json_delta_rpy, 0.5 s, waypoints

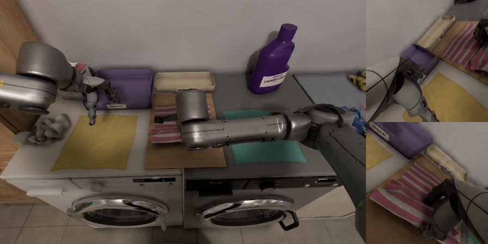R 531 1 36, -10 0 -99, 99 6 -10, 57, tips 13 15 134, 24 88 135, 6 88 135, -11 86 132. L 550 259 132, -10 3 -99, -95 29 11, 104, tips 9 10 133, 25 -113 135, 7 -112 136, -11 -113 131. Base. Head 0 49. Camera 134 2 552, 66 0 -75, 0 -100 0

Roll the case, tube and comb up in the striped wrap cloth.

{"right": {"position": {"x": 0.8, "y": -0.5, "z": 6.0}, "rotation": {"roll": 0.1, "pitch": 13.2, "yaw": 0.0}, "grip": 0.41, "thumb": {"thumb_x": 1.0, "thumb_y": 10.2, "thumb_z": -1.0}, "index": {"index_x": 0.0, "index_y": -5.0, "index_z": 0.1}, "middle": {"middle_x": 0.0, "middle_y": -2.9, "middle_z": 0.3}, "ring": {"ring_x": 0.0, "ring_y": -2.5, "ring_z": -0.2}}, "left": {"position": {"x": -0.2, "y": -0.1, "z": 0.2}, "thumb": {"thumb_x": -0.5, "thumb_y": -0.3, "thumb_z": 0.3}, "middle": {"middle_x": 0.0, "middle_y": -0.1, "middle_z": 0.0}, "ring": {"ring_x": 0.1, "ring_y": -0.1, "ring_z": 0.0}}}
